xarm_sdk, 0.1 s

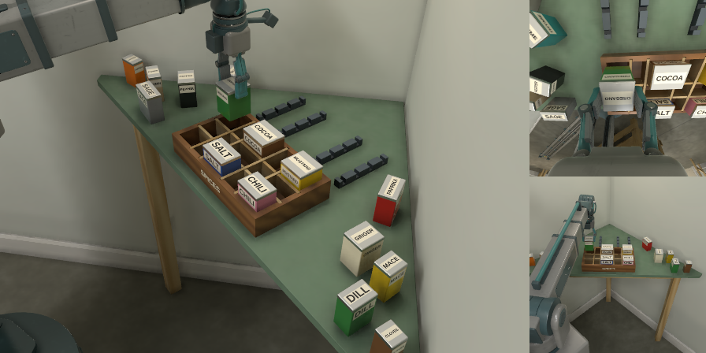R 584 371 138, 0 0 -100, 69 -72 0, 49. Camera 782 -543 711, -11 74 -66, 99 14 0
arm.set_servo_cartesian([584.4, 371.0, 138.1, 180.0, -0.2, 44.0])
arm.set_gripper_position(435)

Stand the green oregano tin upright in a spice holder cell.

arm.set_servo_cartesian([585.6, 370.1, 124.1, 180.0, -0.1, 44.1])
arm.set_gripper_position(352)
